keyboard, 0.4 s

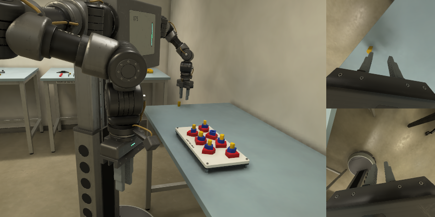R -78 351 494, 0 100 0, -44 0 -90, 20. L 163 433 1600, 0 100 0, 73 0 -68, 42. Base. Camera 1357, 1 31 95, 100 -4 0

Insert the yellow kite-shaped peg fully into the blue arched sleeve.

L> a25 f13 w19 e1
